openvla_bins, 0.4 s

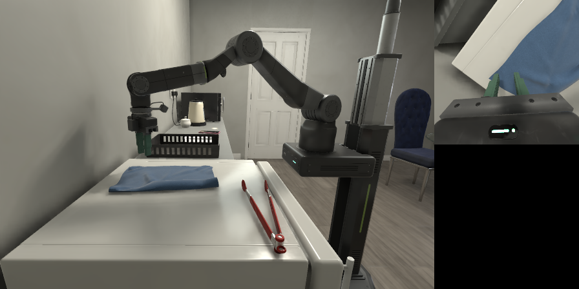R -256 23 747, -1 97 24, 78 16 -61, 32. Camera 1124, 1 -97 -24

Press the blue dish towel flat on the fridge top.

177 87 133 128 128 129 127
